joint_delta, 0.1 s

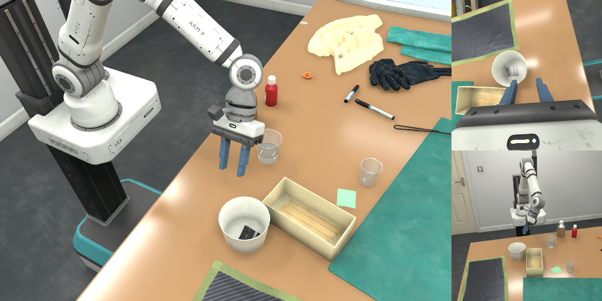R joints -3 28 100 -36 56 -58, 605 -78 161, 5 -48 -88, -99 9 -11, 40. Torso joints 530. Camera 909 -559 832, -37 57 -73, 87 49 -7

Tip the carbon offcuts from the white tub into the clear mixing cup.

R514536514385491572500
